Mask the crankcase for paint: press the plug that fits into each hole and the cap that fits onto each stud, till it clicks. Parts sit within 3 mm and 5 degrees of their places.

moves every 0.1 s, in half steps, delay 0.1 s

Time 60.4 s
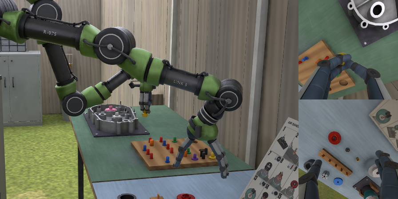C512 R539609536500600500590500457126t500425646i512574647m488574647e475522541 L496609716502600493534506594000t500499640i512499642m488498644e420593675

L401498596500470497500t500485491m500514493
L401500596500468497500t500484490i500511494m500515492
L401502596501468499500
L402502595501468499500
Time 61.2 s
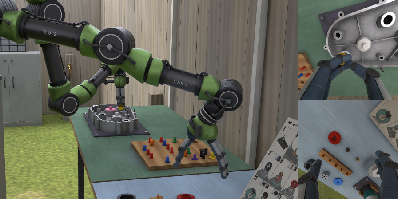C512 R539609536500600499590500457126t500425646i512574647m488574647e475522541 L465609748507600493500507600000t500499640i512499642m488498644e409595680

L401506596500468497500
L405508592500470497500
L412514585501472499500
L424518572501476499500
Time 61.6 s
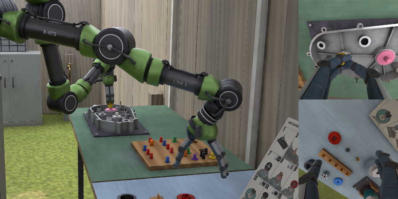C512 R539609536500600499590500457126t500425646i512574647m488574647e475522541 L450610763510599494483507598000t500499640i512499642m488498644e407594684

L441524557500482500500
L459526538500486500500
L477530522
L487526507
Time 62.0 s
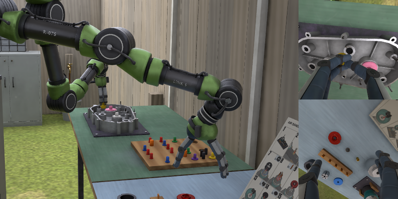C512 R539609536500600499590500457126t500425646i512574647m488574647e475522541 L441614773510599495473508596000t500499640i512499642m488498644e406594688

L494520500
L497512497
hold
hold
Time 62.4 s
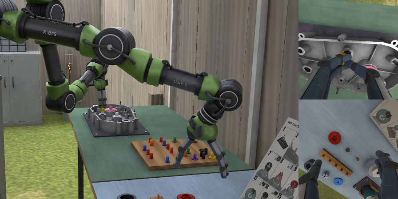C512 R539609536500600499590500457126t500425646i512574647m488574647e475522541 L440618773510599495472507596000t500499640i512499642m488498644e405594687

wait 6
L499498499504500501500
L499498499507500504500
L500498500512500508500
L500498500513500509500
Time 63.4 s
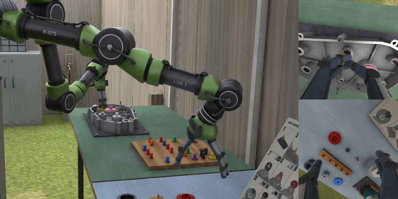C512 R539609536500600499590500457126t500425646i512574647m488574647e475522541 L440618773510599497472506596000t500499640i512499642m488498644e405594686

L499498501514500511500
L499500501516500512500
L497500503516500512500
L497500503516500512500
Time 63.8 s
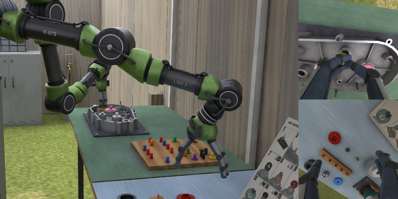C512 R539609536500600499590500457126t500425646i512574647m488574647e475522541 L440618774504600505472497596000t500499640i512499642m488498644e405595684

L497498503514500511500
L497500503512500508500
hold
L499500499504500501500
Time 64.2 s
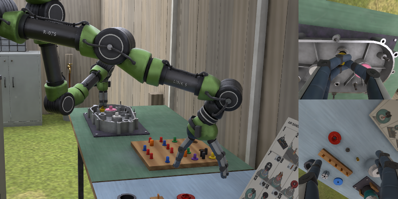C512 R539609536500600499590500457126t500425646i512574647m488574647e475522541 L440618775497599513472487595000t500499640i512499642m488498644e404595682

hold
hold
hold
L497500500
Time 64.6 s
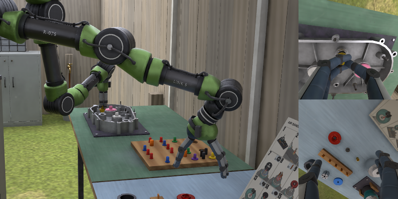C512 R539609536500600499590500457126t500425646i512574647m488574647e475522541 L440618775496599515472485595000t500499640i512499642m488498644e404595681

L497502500500500503500
L497504500
L500506500
L500508500499500501500
L499510499
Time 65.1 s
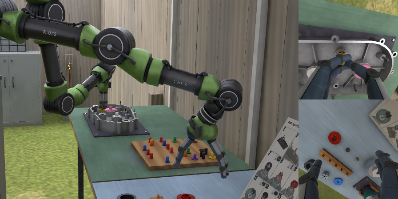C512 R539609536500600499590500457126t500425646i512574647m488574647e475522541 L440619775495599515472485595000t500499640i512499642m488498644e404595681

L499512499
L499512499
L497512500
L497510500
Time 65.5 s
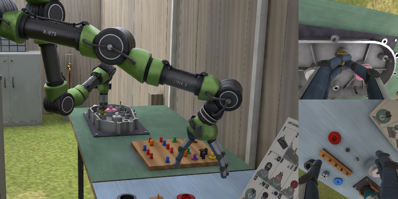C512 R539609536500600499590500457126t500425646i512574647m488574647e475522541 L440621775495599514473485595000t500499640i512499642m488498644e404595681

L496508499
L496506499
hold
hold
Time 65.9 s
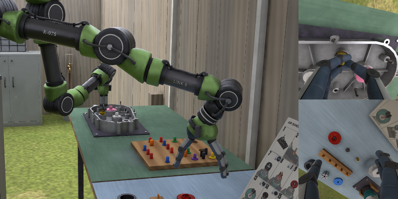C512 R539609536500600499590500457126t500425646i512574647m488574647e475522541 L440623775495599514473485595000t500499640i512499642m488498644e404595681

L499500499t500486491i500510495m500513493
Lt500491495i500505498m500509496
hold
hold
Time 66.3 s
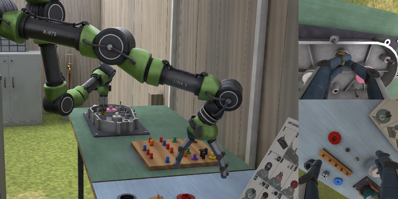C512 R539609536500600499590500457126t500425646i512574647m488574647e475522541 L440623775495599514472485595000t500499641i512499643m488498644e404595680

L499500499t500490495i500506497
L499502499
L499506499
L497508500i500507497m500510495
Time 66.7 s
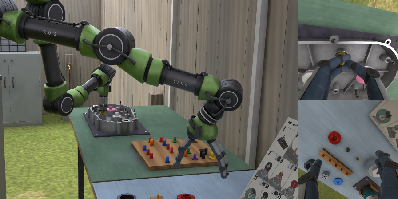C512 R539609536500600499590500457126t500425646i512574647m488574647e475522541 L440624775495599514473485595000t500499641i512498643m488497644e404595680

L497508500t500489494m500511495
L497510500t500487492i500509495m500513494
L500512500t500484490i500511494m500515493
L499512499t500483489i500513493m500516492
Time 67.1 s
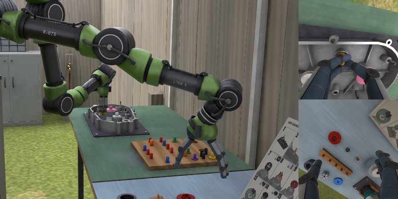C512 R539609536500600499590500457126t500425646i512574647m488574647e475522541 L440624775495599514473485595000t500499641i512499643m488498644e404595680

hold
Lt500486492i500509496m500512494
Lt500490494i500506497m500509495
Lt500493497i500503499m500506497
Lt500497499i500500501m500503499
Lt500501501i500497501m500500501
Lt500502501i500496501m500498501
Lt500500501i500497501m500500501
L499508499t500498500i500498501
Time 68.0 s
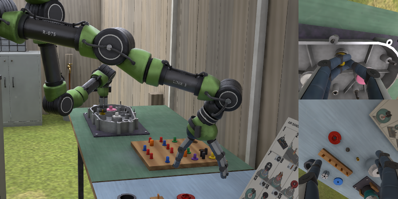C512 R539609536500600500590500457126t500425646i512574647m488574647e475522542 L440625775495599514473485595000t500502643i512498643m488498644e404595680

L499504499t500497499i500499501m500501500
L497502497t500496499m500502500
L497498497t500496498i500501500m500503499
L497496497t500495498
L499494499t500494497i500503499m500505498
L499492499t500493497
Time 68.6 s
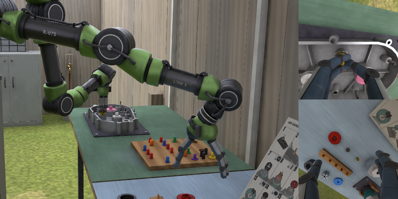C512 R539609536500600499590500457126t500425646i512574647m488574647e475522542 L440624775495599514473485595000t500500643i512498644m488498645e404596680

Lt500493496i500504498m500506497
Lt500492496i500505498m500508497
Lt500491495i500506497m500509496
hold
Lt500490495i500507496m500510495
Lt500490494i500508496m500511495
Lt500489494
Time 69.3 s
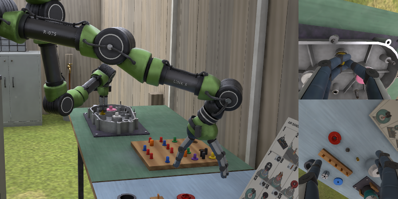C512 R539609536500600499590500457126t500425646i512574647m488574647e475522541 L440624775495599514473485595000t500499642i512498644m488498645e404595680

Lt500488493i500509496m500512494
hold
Lt500487492i500510495m500513493
Lt500486492m500514493
Lt500485491i500511494
hold
Lt500484490i500512494m500515492
Li500512493
Lt500483489i500513493m500516491
L499494499m500517491
Lt500482488i500514493
L499492499t500481487i500514492m500518490
Li500514492
L497492497
hold
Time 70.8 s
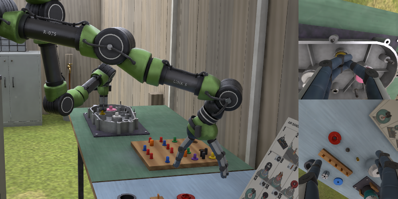C512 R539609536500600499590500457126t500425646i512574647m488574647e475522542 L440623776495599514473485595000t500498642i512501643m488499645e404595681

hold
L497496497
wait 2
L497494497
L496492496
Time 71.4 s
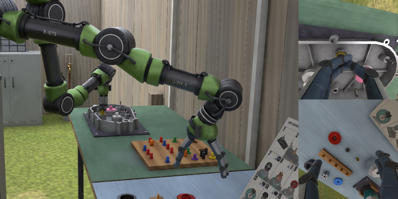C512 R539609536500600499590500457126t500425646i512574647m488574647e475522541 L440623776495599514472485595000t500498642i512501643m488500645e404595681

L497486497
L499482499
L500476497
L499476499t500482488
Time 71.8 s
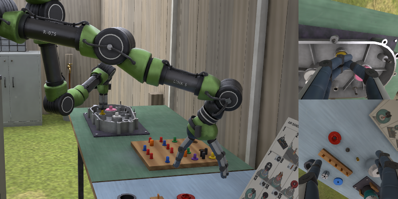C512 R539609536500600499590500457126t500425646i512574647m488574647e475522541 L440621775495599514473485595000t500497641i512501643m488500644e404595681

L499482499496500499500t500490493i500506496m500510494
L499490499491500497500t500502500i500498501m500500499
L498494496487500496500t500520504i500483504m500485502
L498496496486500495500t500512504i500490503m500492502
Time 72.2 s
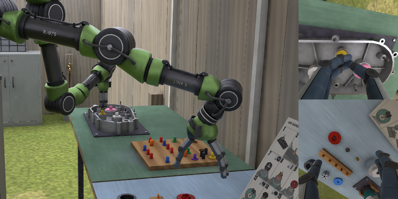C512 R539609536500600499590500457126t500425646i512574647m488574647e475522541 L440618775496599512472488595000t500499642i512500643m488498645e405595682

L497496494484500493500t500519504i500483503m500485502
L497498494483498495500t500515502i500485502m500487501
L498498493481498494500
L500496494483498495500t500506500
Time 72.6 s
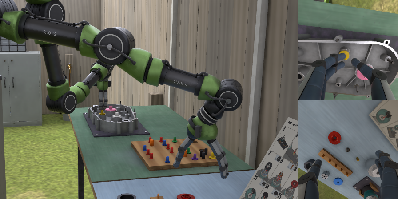C512 R539609536500600499590500457126t500425646i512574647m488574647e475522541 L440618774498600503472497596018t500518645i512483647m488483646e406594685

L500498494483500495500
L498498493487500496500
L497498494491500497500
hold
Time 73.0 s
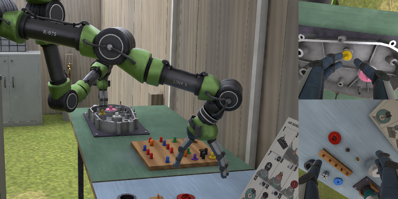C512 R539609536500600499590500457126t500425646i512574647m488574647e475522541 L440618773501600494471506596026t500522645i512479647m488479646e407593689

hold
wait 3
L499502499
hold
hold
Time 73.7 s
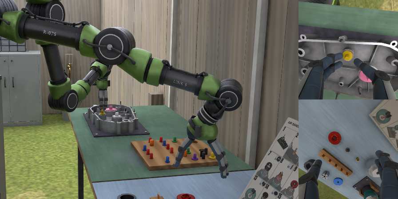C512 R539609536500600499590500457126t500425646i512574647m488574647e475522541 L440618773501600493471507596026t500522645i512479647m488479646e407593689

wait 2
L496500499
L496502499
L496508496
L496512496
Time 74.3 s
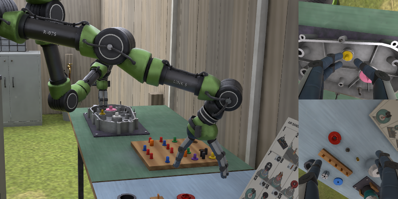C512 R539609536500600499590500457126t500425646i512574647m488574647e475522541 L440619773501600493471507596026t500522645i512479647m488479646e407593689

L496516496
L497516497
L497516497
L499514499
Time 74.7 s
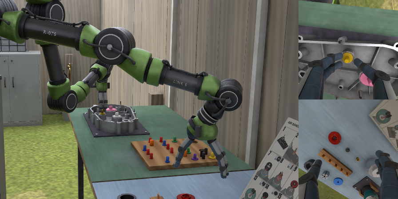C512 R539609536500600499590500457126t500425646i512574647m488574647e475522541 L440621773501600493471508596026t500522645i512479647m488479646e406594688

L499510499
hold
hold
hold
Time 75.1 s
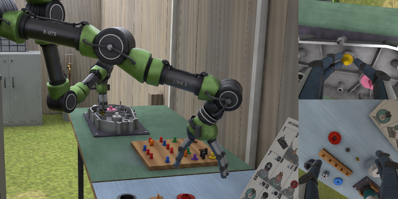C512 R539609536500600499590500457126t500425646i512574647m488574647e475522541 L440623773501600493471508596026t500522645i512479647m488479646e406594687

Lt500496500i500505500m500504500
Lt500495500i500506500
Lt500495500m500504500
Lt500495500i500506500m500505500
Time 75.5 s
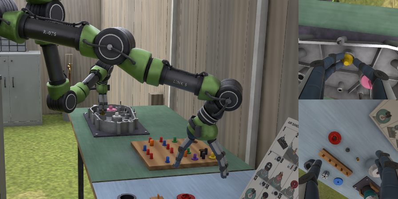C512 R539609536500600499590500457126t500425646i512574647m488574647e475522541 L440623773501600493471507596019t500518645i512483647m488482646e406594687

Lt500495500i500506500
Lt500495500i500506500m500504500
Lt500495500i500506499m500505500
Lt500495500i500506500m500501500
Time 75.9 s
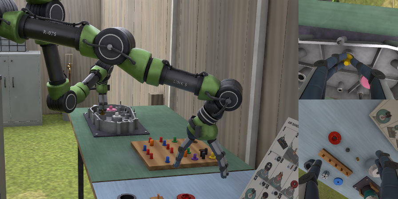C512 R539609536500600499590500457126t500425646i512574647m488574647e475522541 L440623773501600493471507596008t500513645i512489647m488486647e406594687

Lt500497500i500506500m500499500
Lt500495497i500503498m500505498
Lt500495497i500502498
hold
Lt500495498i500501499m500507498
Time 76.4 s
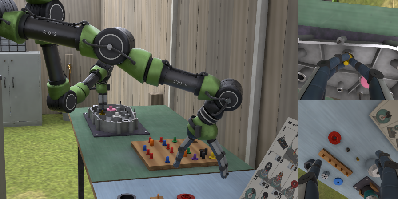C512 R539609536500600499590500457126t500425646i512574647m488574647e475522541 L440623773501600493471507596002t500510645i512495645m488486647e406594687

Lt500494498i500502499
Li500503499m500507498
Lt500493497m500508497
Lt500492497i500503499m500509497
L499500499
L499502499t500491496m500510496
L499504499t500490496i500503499m500511496
L499508499
L499510499t500489495i500504498m500512495
L499512499m500513495
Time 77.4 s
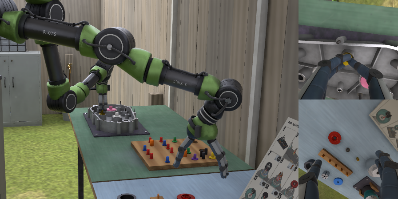C512 R539609536500600499590500457126t500425646i512574647m488574647e475522542 L440624773502600493471507596000t500507644i512499644m488487647e406594688

L497514497t500489495i500504498m500514494
Lt500488494i500504498m500515494
Li500505497
Lt500488494i500506497m500516494
L498512496t500487494
Lt500486493i500506497m500517493
hold
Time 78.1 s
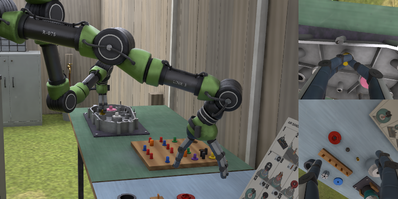C512 R539609536500600500590500457126t500425646i512574647m488574647e474522542 L440624773502600493472507596000t500507643i512501643m488487646e406594688

Lt500485492i500507496m500519492
hold
L498510496t500484492i500508496m500520492
L498506496
L498504496t500482491i500508496m500521491
L498500496
L498498496t500481489i500509495m500522490
L498496496
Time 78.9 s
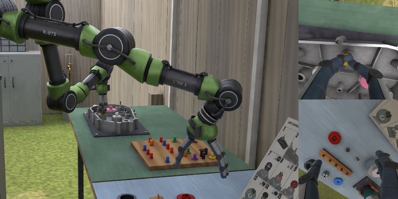C512 R539609536500600499590500457126t500425646i512574647m488574647e475522542 L440624773502600493471507596000t500506643i512502642m488488646e406594688

Lt500480488i500510494m500522489
hold
hold
Lt500489494i500505497m500512495
Lt500501500i500499500m500500501
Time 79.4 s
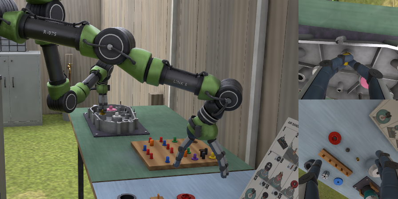C512 R539609536500600499590500457126t500425646i512574647m488574647e475522541 L440624773501600493471507596000t500506643i512503642m488489646e406594688

L497498497t500502501i500498501m500499500
Lt500503501i500497501m500497500
Lt500504500i500496500m500496499
Lt500509501i500486502m500491500
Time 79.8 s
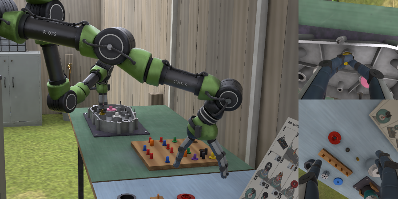C512 R539609536500600499590500457126t500425646i512574647m488574647e475522541 L440623773501600493471507596000t500508643i512502642m488487647e406594688

Lt500512502i500482504m500488500
Li500481504
Lt500506501m500497500
Lt500503500i500493501m500502500
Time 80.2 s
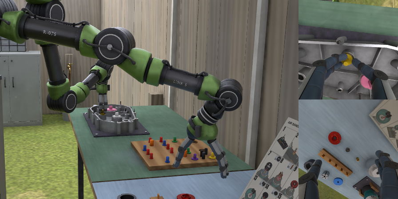C512 R539609536500600499590500457126t500425646i512574647m488574647e475522541 L440624773501600493471508596020t500518645i512487645m488477646e406594688

Lt500502500i500496501
hold
hold
L499490499
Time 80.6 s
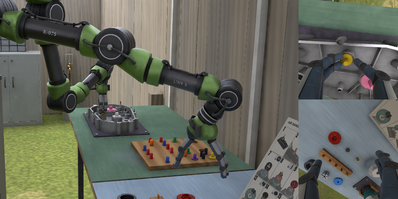C512 R539609536500600499590500457126t500425646i512574647m488574647e475522541 L440624773501600493471507596025t500522645i512480646m488478646e406594688

L497484497
L497472497
L498462496
L507454487499502499500
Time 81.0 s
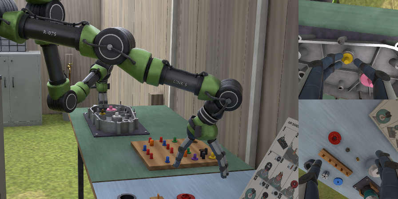C512 R539609536500600499590500457126t500425646i512574647m488574647e475522541 L440621773501600493471507596026t500522645i512479646m488479646e406594688

L518454475499506499500
L535462456500514500500
L549474439500520500500
L567484423500526500500
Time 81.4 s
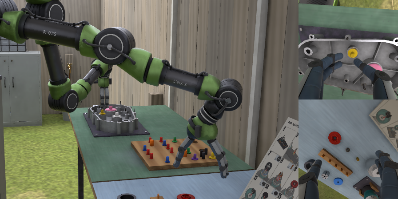C512 R539609536500600499590500457126t500425646i512574647m488574647e475522541 L444614768501600493476508597026t500522645i512479646m488479646e407593688

L579488413500530500500
L590492407500532500500
L595496405499532499500
L593498401499532499500
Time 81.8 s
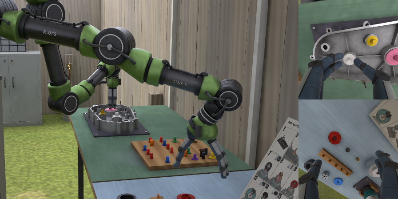C512 R539609536500600499590500457126t500425646i512574647m488574647e475522542 L457613755500600493492507599026t500522645i512479646m488479646e408594683

L592498400497534500500t500497500i500504500m500504500
L592496402499534499500t500497499i500503499m500502499
L592496405499534499500t500488496i500509497m500509497
L592494405499532499500t500498500i500502500m500501500
